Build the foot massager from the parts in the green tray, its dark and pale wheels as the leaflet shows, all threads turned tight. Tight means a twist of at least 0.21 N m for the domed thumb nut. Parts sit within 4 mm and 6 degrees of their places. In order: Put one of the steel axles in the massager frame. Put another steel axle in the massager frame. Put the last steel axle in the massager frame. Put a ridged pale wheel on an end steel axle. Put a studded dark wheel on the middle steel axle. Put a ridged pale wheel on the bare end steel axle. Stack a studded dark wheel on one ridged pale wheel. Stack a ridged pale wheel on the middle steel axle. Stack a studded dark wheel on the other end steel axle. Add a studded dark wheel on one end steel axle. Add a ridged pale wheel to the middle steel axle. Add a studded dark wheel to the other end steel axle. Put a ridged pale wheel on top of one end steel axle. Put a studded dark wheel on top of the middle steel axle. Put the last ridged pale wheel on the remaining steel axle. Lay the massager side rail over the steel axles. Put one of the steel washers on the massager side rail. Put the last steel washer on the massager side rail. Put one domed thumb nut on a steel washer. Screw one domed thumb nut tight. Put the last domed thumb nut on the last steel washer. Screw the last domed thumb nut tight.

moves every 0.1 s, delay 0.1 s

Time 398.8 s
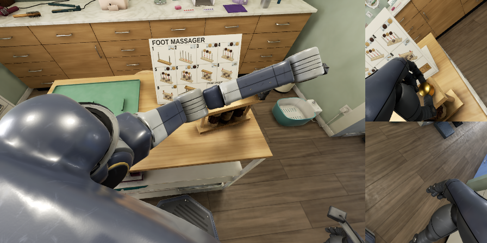C555 R602638233481598493591521536096t515488623i521606624m504606625r487607622l472604602e533629202 L574605353500600500503500400011t517472606i518435607m507457568r490460561l479460555e506586320 E533556

L499500501499552500500
L500500500499553500500m500500497r500499498l500499498
L500500500500553500500e472505510
L500500500499553499500
L500500500499553500500m500499499r499499499l500499499
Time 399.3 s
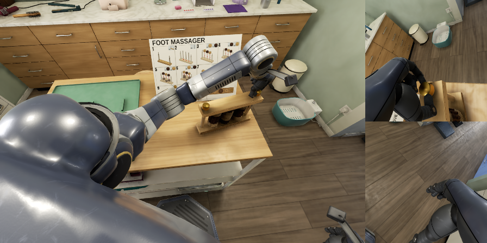C555 R602638233481598492591521536096t515488623i521606624m504606625r487607622l472604602e533628202 L574605353499600501417499445011t518472606i517435608m507457564r491459558l479459552e487592327 E533556

L500500500499552500500
L500500499499552499500
L500500499499550499500m500499500r500499499
L500500499499546500500
L500500498499539500500
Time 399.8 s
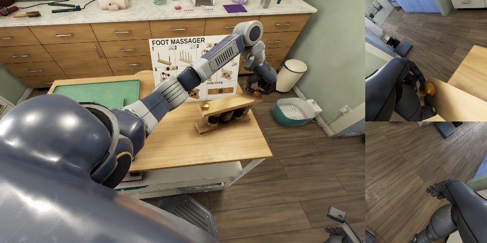C555 R602638233481598492591521536096t515488623i521606624m504606625r487607622l472604602e533628202 L575605354500600500408500538011t518472606i517435608m507455563r490458556l478459551e489584331 E533556

L499500498500530500500
L499499499500520500500t499498499i501504499
Lt501500500i500501500
Lt500502500i500499500
L498500499500500500500t499503500i499497500
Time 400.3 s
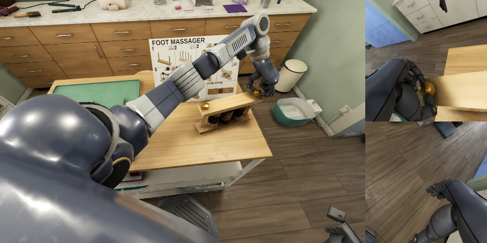C555 R602638233481598492591521536096t515488623i521606624m504606625r487607622l472604602e533628202 L575605354500600500430500571012t519472606i517434608m507455563r490458556l478459551e501570329 E533556

Lt499504500i500496499
Lt499504500i500495499m500501503r500501502l500501501
Li500497500m500501507r500503503l501503503
Lt499501500m500502507r500501506l500502505
L499499499500496500500m500500506r500501504l500501503
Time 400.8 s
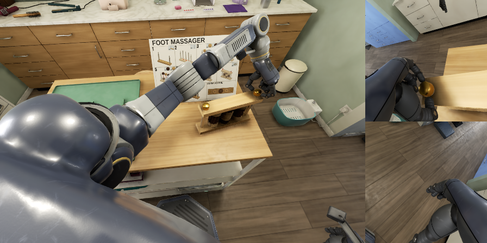C555 R602638233481598492591521536096t515488623i521606624m504606625r487607622l472604602e533628202 L575605353500600500430500571020t518478606i517429607m507456568r490460559l479461553e501570329 E533556

L499499499500489500500m500500505r500500503l500500502
L498499499500478500500r500500502l501500502
L498499500500467500500r500500502e470530505
L498499500500460500500r500500502
L498499499500455500500r500500502l500500502
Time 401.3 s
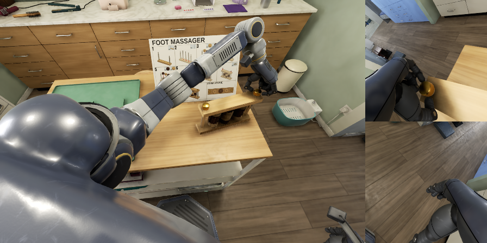C555 R602638233481598492591521536096t515488623i521606624m504606625r487607622l472604602e533628202 L575605354499600500407499537019t517477606i517429608m507457574r490460563l479461557e492580331 E533556

L498499498500451500500r500500502
L499499498500450500500
L499499498500450499500l500500501
L499499498500451500500
L499500498500451501500
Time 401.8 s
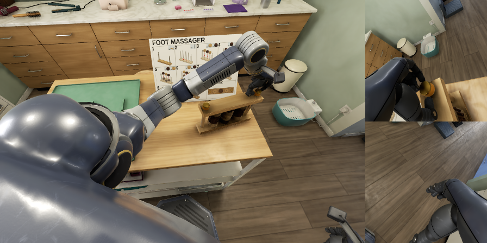C555 R602638233481598492591521536096t515488623i521606624m504606625r487607622l472604602e533628202 L574605354500600500415500447019t517477606i517429608m507457574r490460566l479461559e484591329 E533556

L499499498501450501500e526491494
L500499498501450500500
L500499499500450500500
L499500498500452501500
L499500497500462501500
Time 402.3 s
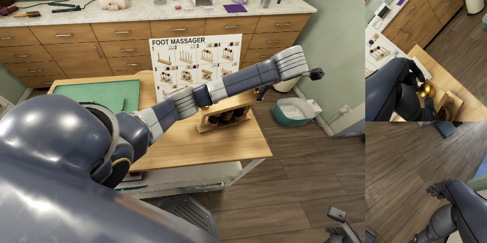C555 R602638233481598492591521536096t515488623i521606624m504606625r487607622l472604602e533629202 L574605353501600500493500400019t517477606i517429608m507457574r490460566l478461559e498588324 E533556

L499499497500475501500
L498499499500487501500
hold
hold
hold
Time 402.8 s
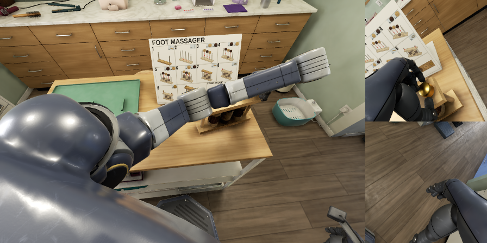C555 R602638233481598492591521536096t515488623i521606624m504606625r487607622l472604602e533628202 L574605353500600500526500403019t517477606i517429608m507457574r490460566l478461559e508583319 E533556

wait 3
L498499499
hold
hold
Lt500499500i500501500
Lt500495500i500505500
hold
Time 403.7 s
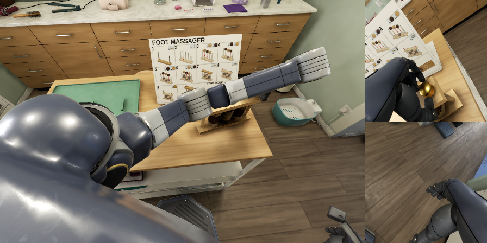C555 R602638233481598492591521536096t515488623i521606624m504606625r487607622l472604602e533628202 L574605353500600500525500403019t517477606i517429608m507457574r490460566l478461559e508583319 E533556

Li500505500
Lt500502500i501505500
Li500501500
Lt500499499i500503498m500500499r500500499l500500499
Lt501495498i501505497m500500497r500500497l501500497
Lt500497499i500503498
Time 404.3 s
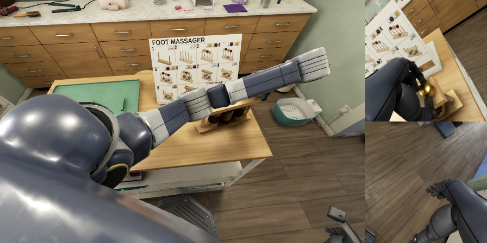C555 R602638233481598492591521536096t515488623i521606624m504606625r487607622l472604602e533628202 L574605353500600500525500403014t517475606i517435608m507457574r490460566l478461559e508583319 E533556

L499499499500505500500t500498499i500503499m500500497r500500497l501499497
L499499500500513500500m500500497r500500497l500500498e490503507
L499499500500525500500i501504499m500500497l500500498
L499499501499539500500t500498500i501505499m500500497r500499498l500499498
L499499501499547500500m500500497r500499498e463514516
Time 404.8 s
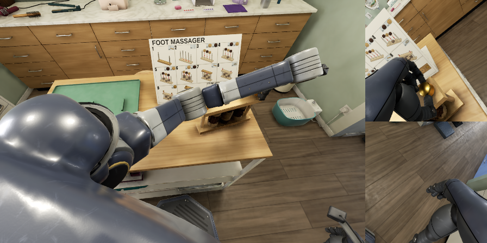C555 R602638233481598493591521536096t515488623i521606624m504606625r487607622l472604602e533628202 L574605353500600500504500400012t517473606i517435607m507456569r490460561l479461555e503586322 E533556

L499499501500550499500t500497499l500499498
L499500500500550499500t499496498m500499498r500499498l500499498
L500500500500550500500t499496498i501506497m500499498
L500500500499550500500t499495498i501507497m500499498r500499498
L500500500499549500500i501508497m500499498l500499499
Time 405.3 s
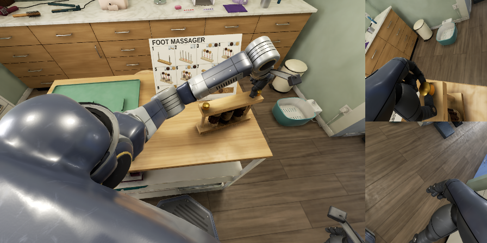C555 R602637233481598492591521536096t515488623i521606624m504606625r487607622l472604602e533629202 L574605354499600500422500438012t518472606i518435608m507456565r490459558l478459552e486591328 E533556

L500500499499549499500t499495498r499499498e499487507
L499500499499550499500
L499500499499549500500r499499499
L500500499500547500500
L499500499500541500500
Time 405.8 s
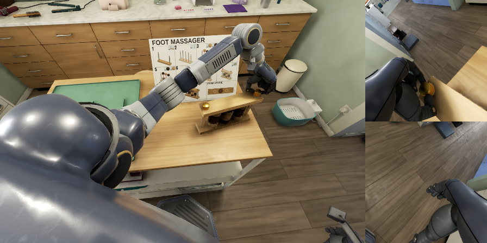C555 R602638233481598492591521536096t515488623i521606624m504606625r487607622l472604602e533628202 L575605354500600500404500527012t518472606i517435608m507455563r490458556l478458551e488583331 E533556

L499500498499532500500
L498500498499521501500t499497499i501505498
L498499499500510501500t500499500i500501500
Lt500502500i500499500
Lt500503501i500497500
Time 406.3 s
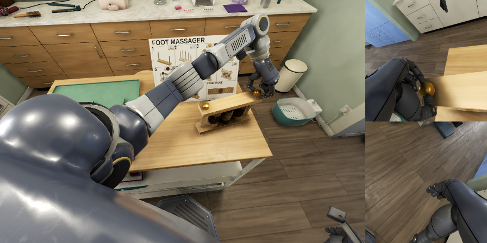C555 R602638233481598492591521536096t515488623i521606624m504606625r487607622l472604602e533628202 L575605353500600500430500571012t518472607i517435608m507455563r489457556l478458551e500570330 E533556

Lt499504500i499496500
Lt499504499i499495499m500501502r500501502l500501501
Lm500501505r500500504l500502503
Lm500500506r500501504l501502506
L499500499500496500500m500500506r500501507l500501504
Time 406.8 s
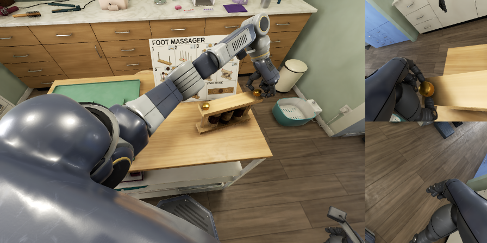C555 R602638233481598492591521536096t515488623i521606624m504606625r487607622l472604602e533628202 L575605353500600500430500571020t517477606i517429608m507456565r490458558l478459552e501570329 E533556

L499500499500489500500i500501500m500500505l500500502
L498499500500479500500m500501505r500501504l500500502
L497499500500468500500
L498499499500461499500r500500501e469530503
L498500499500455499500l501500501
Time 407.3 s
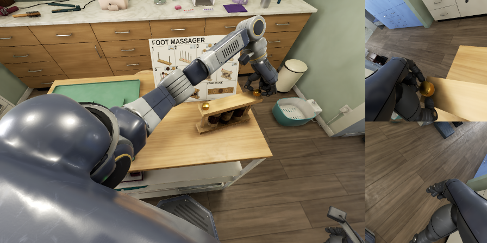C555 R602638233481598492591521536096t515488623i521606624m504606625r487607622l472604602e533628202 L575605354499600500411499546020t517478606i517429608m507456574r490460565l478460558e492579331 E533556

L498499499500452500500
L499499498500451500500
L499499498500450500500l500501501
L499499498500450500500
L499499498500450500500
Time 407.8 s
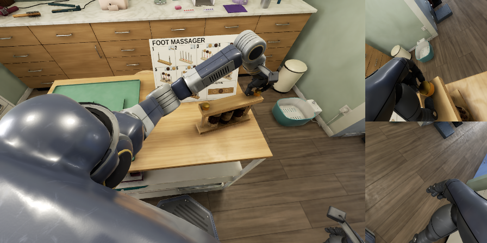C555 R602638233481598492591521536096t515488623i521606624m504606625r487607622l472604602e533628202 L574605354500600500409500458020t517478606i517429608m507456574r490459566l478460559e483591329 E533556

L499499498500450500500e525493494
L500500498500450501500
L500500498500450501500l501500500
L499499498500452501500
L499499498500461501500
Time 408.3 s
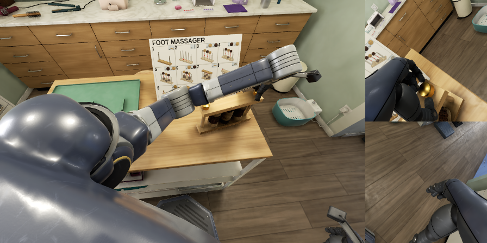C555 R602638233481598492591521536096t515488623i521606624m504606625r487607622l472604602e533628202 L574605353501600500482500402020t517478606i517429608m507456574r490459566l478461559e498587325 E533556

L499499497500473501500e523485490
L498499498500486501500
hold
hold
hold
